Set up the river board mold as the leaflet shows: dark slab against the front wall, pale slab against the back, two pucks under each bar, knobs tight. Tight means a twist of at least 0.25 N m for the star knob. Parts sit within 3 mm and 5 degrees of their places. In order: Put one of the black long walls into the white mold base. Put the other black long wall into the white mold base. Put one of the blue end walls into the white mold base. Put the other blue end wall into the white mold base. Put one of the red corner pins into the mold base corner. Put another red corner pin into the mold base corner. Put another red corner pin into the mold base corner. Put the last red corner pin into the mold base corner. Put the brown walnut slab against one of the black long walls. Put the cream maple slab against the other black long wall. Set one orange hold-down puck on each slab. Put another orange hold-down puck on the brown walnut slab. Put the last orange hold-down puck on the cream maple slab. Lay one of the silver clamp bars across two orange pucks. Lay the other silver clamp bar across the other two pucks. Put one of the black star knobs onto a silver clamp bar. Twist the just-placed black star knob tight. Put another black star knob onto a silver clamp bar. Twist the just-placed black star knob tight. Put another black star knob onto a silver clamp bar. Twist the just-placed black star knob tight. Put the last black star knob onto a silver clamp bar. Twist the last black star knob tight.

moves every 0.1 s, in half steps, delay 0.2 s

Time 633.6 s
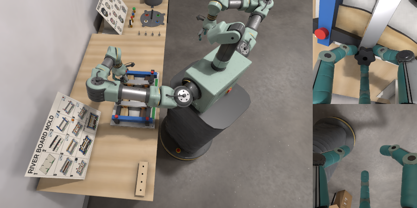C564 R587705486499600500591501541064t500460647i535520647m465520646e658650485 L441722406500600500576500434033t500525646i521488647m480488647e438643338

L501498498500358500500t500505500i506497500
L501498498502358501500t500501500i502499500m498499500
L502500496502358501500
L502498496502358501500
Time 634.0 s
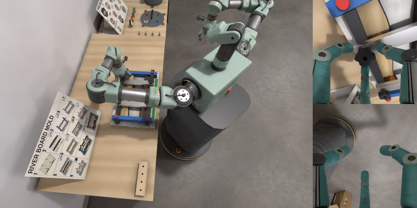C564 R587705486499600500591501541064t500460647i535520647m465520646e658650485 L441722406500600500600500508051t500533647i529483647m471483647e437646338

L502498496500360500500e497512501
L501498498500360500500
L501498498500360500500
L501500498500358500500
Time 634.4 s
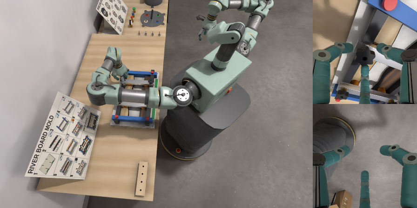C564 R587705486499600500591501541064t500460647i535520647m465520646e658650485 L441722406499600500563500578051t500533647i529483647m471483647e437649337

L503498499500358500500
L501498498500358500500
L500496500500358500500
L501498498500358500500
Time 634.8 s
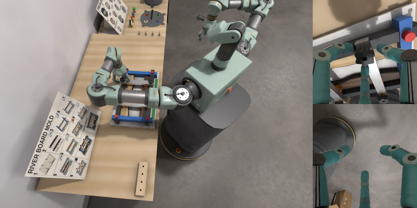C564 R587705486499600500591501541064t500460647i535520647m465520646e658649485 L441722406500600499478501598051t500533647i529483647m471483647e436651337

L500496500500358500500
L501496498500358500500
L501496498500360500500e500514504
L501496498500360500500
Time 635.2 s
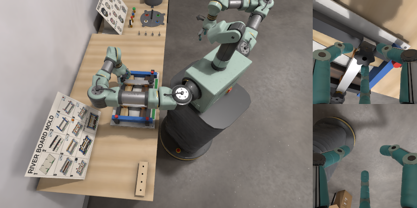C564 R587705486499600500591501541064t500460647i535520647m465520646e658649485 L440722407500600500414501551051t500533647i529483647m471483647e436655336

L501498498500360500500
L501496498500358500500
L501496498500358500500
L502498496500358500500
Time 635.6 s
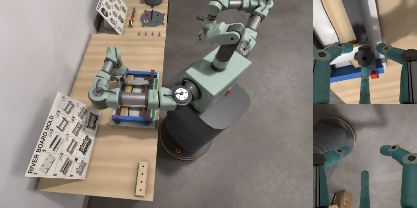C564 R587705486499600500591501541064t500460647i535520647m465520646e658650485 L440722406501600500404501473051t500533647i529483647m471483647e436658336

L502498496500366500500
L501498498500404500500
L501498498500448500500
L501498498500482500500
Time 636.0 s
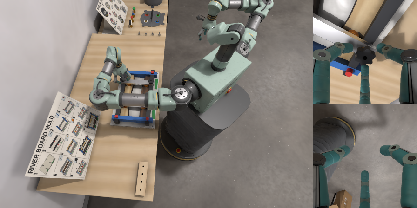C564 R587705486499600500591501541064t500460647i535520647m465520646e658650485 L441722406501600500451500413051t500533647i529483647m471483647e436662336

hold
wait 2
Lt500495500i495503500m505503500
hold
Lt500495500i495503500m505503500
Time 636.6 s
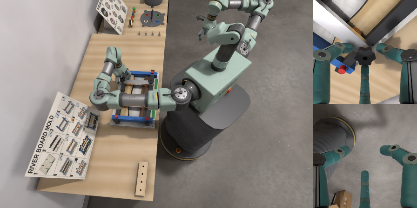C564 R587705486499600500591501541064t500460647i535520647m465520646e658650485 L441722406501600500464500407051t500533647i529483647m471483647e436663336

Lt500495500i495503500m505503500
Lt500495500i495503500m505503500
Lt500495500i495503500m505503500
Lt500495500i495503500m505503500
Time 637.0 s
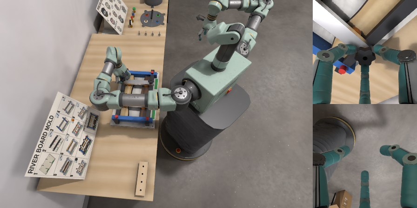C564 R587705486499600500591501541064t500460647i535520647m465520646e658650485 L441722406501600500464500407037t500527647i523487647m477487647e436663336

Lt500499499i498501499m502501499
Lt500493497i491506495m510505495
Lt500487494i483510491m517510491
Lt500483492i479512488m521512488
hold
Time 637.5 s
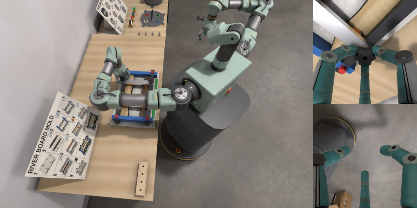C564 R587705486499600500591501541064t500460647i535520647m465520646e658650485 L441722406501600500464500407031t500524647i520488647m480489647e436663336

Lt500484493
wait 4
L503494499
hold
hold
L503494499500520500500
L503496499500554500500
L501496498500586500500
L501496498500604500500
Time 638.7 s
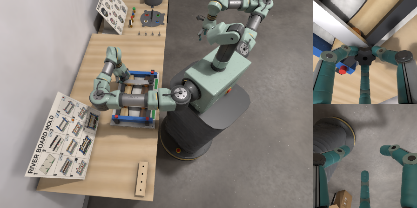C564 R587705486499600500591501541064t500460647i535520647m465520646e658650485 L441722406501600500460500408028t500523646i519489646m481490646e436663336

L501496498500610500500
L501496498500612500500
L501496498500614500500
L501496498500614500500
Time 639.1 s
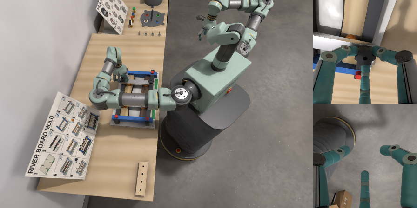C564 R587705486499600500591501541064t500460647i535520647m465520646e658650485 L441722406501600500421500438028t500523646i519489646m481490646e436661336

L501498498502614501500
L501498498502612501500
L501498498500612500500
L502498501500612500500i481513489
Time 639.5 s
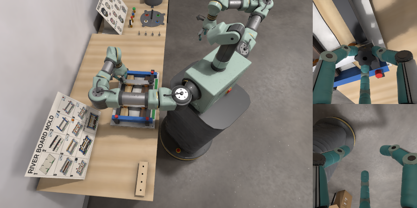C564 R587705486499600500591501541064t500460647i535520647m465520646e658650485 L440722406500600499400500507028t500522646i519489646m481490646e436658336

L502498501500612500500
L502498501500614500500
L501498498500614500500
L501498498500614500500
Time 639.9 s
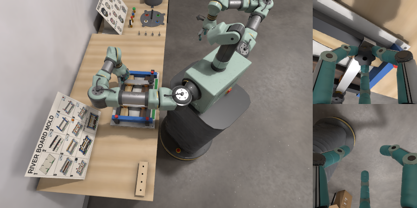C564 R587705486499600500591501541064t500460647i535520647m465520646e658650485 L441722406500600499424501565028t500522646i519489646m481489646e436656336

L500498500500612500500
L502498501500612500500
L502498501500612500500
L503500499501612498500
